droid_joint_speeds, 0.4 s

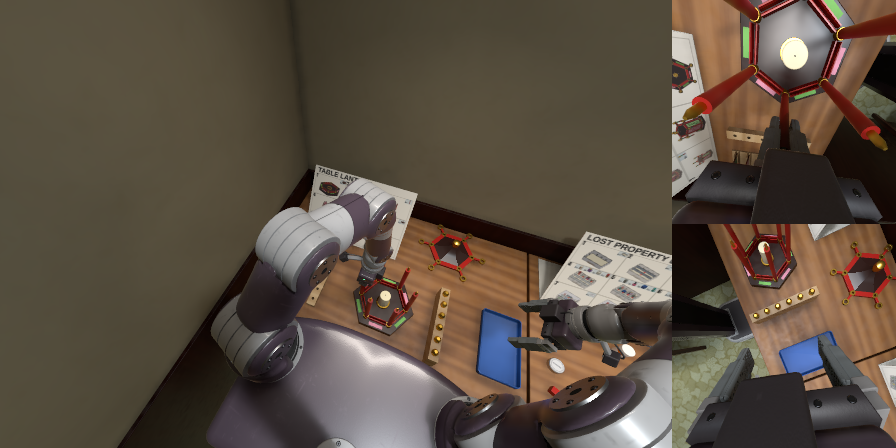R joints 39 8 63 77 30 47 -141, 358 -323 1132, 9 40 -91, 98 -21 0, 92. L joints -20 44 52 72 -19 15 -51, 395 87 959, 0 9 -100, -100 0 0, 15. Torso joints 951. Base. Camera 8 27 1817, 54 23 -81, 39 -92 0

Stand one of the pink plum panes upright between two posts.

[0.01, -0.01, 0.01, 0.01, 0.00, 0.00, -0.01, 0.02, -0.01, -0.01, 0.02, 0.00, -0.02, -0.01, 0.03, 0.70, 0.000, 0.000, 0.000, 0.000]
